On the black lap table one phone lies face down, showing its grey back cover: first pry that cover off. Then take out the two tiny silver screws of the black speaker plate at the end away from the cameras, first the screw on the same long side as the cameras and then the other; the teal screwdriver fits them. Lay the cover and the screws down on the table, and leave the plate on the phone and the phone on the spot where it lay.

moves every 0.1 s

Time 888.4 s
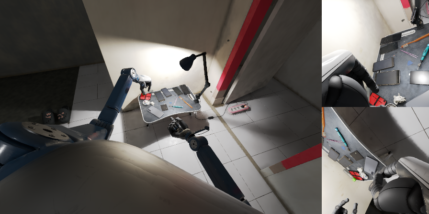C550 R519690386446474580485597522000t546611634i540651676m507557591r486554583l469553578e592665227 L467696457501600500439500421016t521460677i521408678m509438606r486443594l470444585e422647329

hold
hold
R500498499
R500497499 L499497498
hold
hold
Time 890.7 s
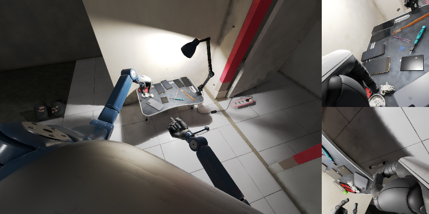C549 R517691390446474580486597522000t546611634i540651676m507557591r486554583l469553578e588665230 L465698461500600500438500421016t521460677i521408678m509438606r486443594l470444585e420648334

hold
R500499500
hold
hold
hold
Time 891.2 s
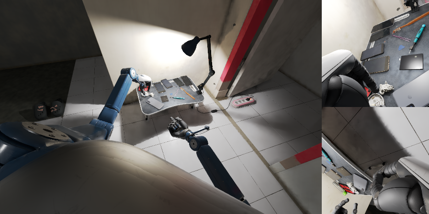C549 R524684391445474579485597522000t546611635i540651676m507557591r486554583l469553578e597659232 L470691461500600500440500420016t521460677i521408678m509438606r486443594l470444585e427642333

L499511500
L498522500500501500500
L498529499
L498526500500501501500
L499520499
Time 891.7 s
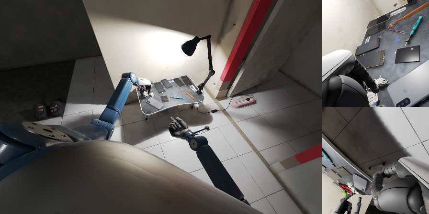C549 R524684391445474579485597522000t546611635i540651676m507557591r486554583l469553578e597659232 L469702461500600499438499421016t521460677i521408678m509438606r486443594l470444585e429642333

L500512499501500500500
L500505499
hold
hold
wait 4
L501498500
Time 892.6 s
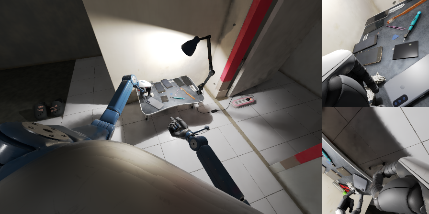C549 R524684391445474579485597522000t546611635i540651676m507557591r486554583l469553578e597659232 L469706461500600500438500421016t521460677i521408678m509438606r486443594l470444585e429643332

hold
hold
hold
L500499499
L500500499
hold
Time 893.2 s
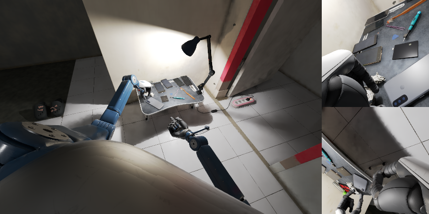C549 R524684391445474579485597522000t546611635i540651676m507557591r486554583l469553578e597659232 L469706461500600500438500421016t521460677i521408678m509438606r486443594l470444585e429643332

L500500500
L500501500
hold
L501500499
L500500499
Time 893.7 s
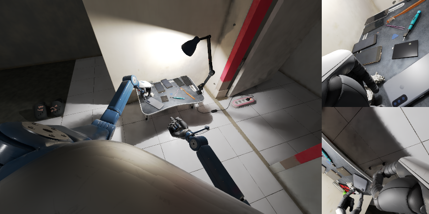C549 R524684391445474579485597522000t546611635i540651676m507557591r486554583l469553578e597659232 L469707461500600500438500421016t521460677i521408678m509438606r486443594l470444585e429643332

L500501499
L500501499
L500501499
L500500500
L500500500
